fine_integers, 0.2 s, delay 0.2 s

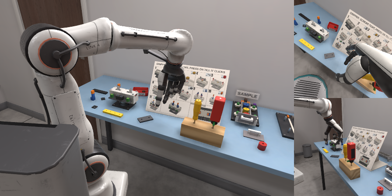R 394 -231 998, -20 22 -95, 95 -21 -25, 91, tips 22 28 177, 34 181 160, 5 101 178, -14 58 94, -30 56 85. Base. Camera -354 -218 1391, 89 6 -46, 8 -100 2
39390,-23136,99790,-22375,-17505,329,9133,2239,2824,17694,3379,18088,15982,526,10087,17777,-1387,5758,9360,-3042,5552,8455,0,0,0

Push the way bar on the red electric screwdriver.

30975,-28959,98303,-22461,-17761,110,9093,2244,2831,17695,3381,18066,15990,561,10106,17791,-1389,5758,9361,-2961,5558,8401,1,8,0
